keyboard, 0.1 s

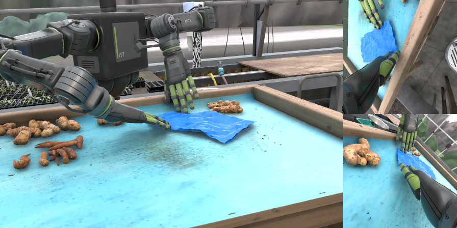R -114 300 691, 7 99 13, 77 -13 62, 29, tips 56 104 74, 27 141 99, 5 154 102, -17 144 99, -40 123 85. L 28 241 960, 35 83 44, 1 -47 88, 30, tips 53 -103 77, 26 -142 99, 4 -154 101, -17 -143 100, -39 -123 85. Camera 1181, -1 31 95, 100 5 0

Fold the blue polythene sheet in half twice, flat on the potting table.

R> f2
